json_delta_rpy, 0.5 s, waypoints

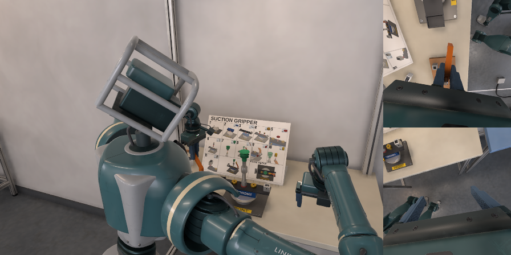R 399 -300 1104, 34 18 -92, 47 -88 1, 110. L 388 288 1030, 0 1 -100, -98 -19 0, 13. Base. Camera -257 -634 1644, 52 76 -39, 81 -59 -6

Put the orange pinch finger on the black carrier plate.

{"right": {"position": {"x": 0.0, "y": -0.1, "z": -0.2}, "rotation": {"roll": 0.1, "pitch": 0.0, "yaw": 0.0}}, "left": {"position": {"x": 46.9, "y": -182.3, "z": 27.5}, "rotation": {"roll": -0.1, "pitch": 0.5, "yaw": -4.8}, "grip": 0.00}}
